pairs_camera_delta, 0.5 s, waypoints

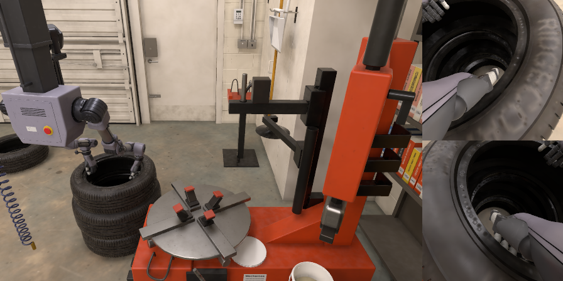R -501 269 2025, 47 86 22, -87 42 25, 0, tips 54 100 77, 23 69 99, 5 64 99, -13 63 96, -32 65 85. L -935 232 2087, -54 78 32, -83 -56 -3, 0, tips 63 -96 79, 23 -68 98, 5 -64 97, -13 -61 95, -32 -65 87. Base. Camera 1732, 1 -89 -46

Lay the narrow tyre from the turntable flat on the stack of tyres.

R: position x=+3 y=+3 z=+12 rotation rx=+2.2 ry=+0.6 rz=+2.4 thumb thumb_x=+2 thumb_y=-1 thumb_z=+1 index index_x=+0 index_y=-1 index_z=+0 middle middle_x=+0 middle_y=+0 middle_z=+1 ring ring_x=+0 ring_y=+0 ring_z=+1 little little_x=+0 little_y=+0 little_z=+0 | L: position x=+5 y=+2 z=+12 rotation rx=+1.9 ry=+1.1 rz=-3.0 thumb thumb_x=+1 thumb_y=+1 thumb_z=+1 index index_x=+0 index_y=+0 index_z=+1 middle middle_x=+0 middle_y=-1 middle_z=+3 ring ring_x=+0 ring_y=-1 ring_z=+1 little little_x=+0 little_y=+0 little_z=+1 | base forward=+0 left=+0 turn_left=+0.0
